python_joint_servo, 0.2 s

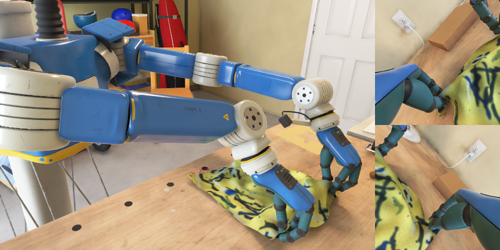R joints 90 49 -91 85 62 -64 80, 703 -138 37, 0 0 -100, 97 -24 0, 0, tips 15 42 126, 22 50 126, 5 47 126. L joints 81 25 -63 38 84 -54 -8, 789 50 37, 0 1 -100, -83 56 0, 0, tips 16 -38 125, 21 -50 126, 5 -48 124. Torso joints 552. Camera 694 -591 433, -36 84 -40, 92 39 1
right.servo_j([1.567, 0.848, -1.584, 1.488, 1.083, -1.120, 1.402])
right.gripper.move(0.000)
right.move_thumb(0.015, 0.042, 0.126)
right.move_index(0.022, 0.050, 0.126)
right.move_middle(0.005, 0.047, 0.126)
left.servo_j([1.417, 0.432, -1.100, 0.670, 1.460, -0.936, -0.133])
left.gripper.move(0.000)
left.move_thumb(0.016, -0.038, 0.125)
left.move_index(0.021, -0.050, 0.126)
left.move_middle(0.005, -0.048, 0.124)
torso.move(0.552)

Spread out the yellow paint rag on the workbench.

right.servo_j([1.641, 0.882, -1.572, 1.561, 1.145, -1.161, 1.380])
right.move_thumb(0.019, 0.080, 0.108)
right.move_index(0.018, 0.026, 0.114)
right.move_middle(0.005, 0.036, 0.119)
left.servo_j([1.428, 0.615, -1.149, 0.973, 1.430, -0.983, 0.083])
left.move_thumb(0.020, -0.073, 0.108)
left.move_index(0.018, -0.027, 0.114)
left.move_middle(0.005, -0.041, 0.119)
